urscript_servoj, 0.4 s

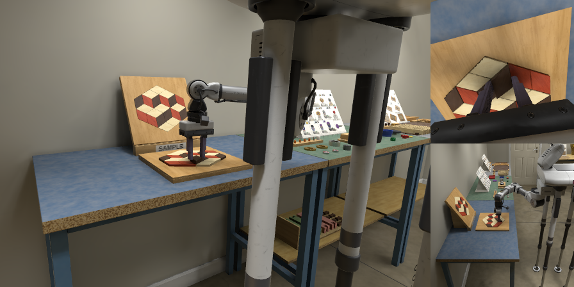R joints 63 92 -83 132 -84 94 -110, 593 22 48, 0 0 -100, 0 100 0, 37. Torso joints 628. Base. Camera -232 492 300, 81 -54 -21, -55 -84 2
servoj([1.0930, 1.6027, -1.4516, 2.3099, -1.4700, 1.6343, -1.9232])
rq_move(169)
set_torso([0.628])
set_base([0.000, 0.000, 0.0000])

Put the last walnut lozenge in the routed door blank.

servoj([1.0939, 1.5943, -1.4725, 2.3122, -1.4891, 1.6253, -1.9233])
rq_move(191)
set_base([0.000, 0.000, 0.0002])
